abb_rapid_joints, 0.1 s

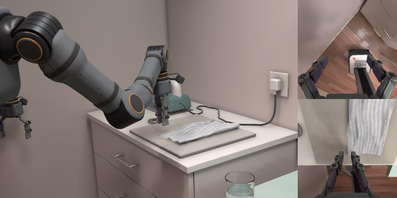R joints 27 30 86 28 -112 44, 528 -397 921, 2 -2 -100, -73 -69 0, 22. L joints 23 0 85 0 -107 0, 532 216 833, 0 0 -100, 0 -100 0, 106. Torso joints 736. Camera -759 -712 1312, 94 26 -23, 25 -96 -7
T_ROB_R: MoveAbsJ [27.3,30.1,86.2,27.9,-112.4,44.0], vmax, fine, tool0;
T_ROB_R: g_MoveTo 22.4;
T_ROB_L: MoveAbsJ [22.8,-0.1,84.5,-0.1,-107.2,0.0], vmax, fine, tool0;
T_ROB_L: g_MoveTo 106.0;
Set_torso [736.0];

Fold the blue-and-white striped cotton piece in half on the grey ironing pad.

T_ROB_R: MoveAbsJ [29.0,30.0,84.7,27.4,-112.7,43.2], vmax, fine, tool0;
T_ROB_L: MoveAbsJ [22.7,-0.1,84.6,-0.1,-107.3,0.0], vmax, fine, tool0;
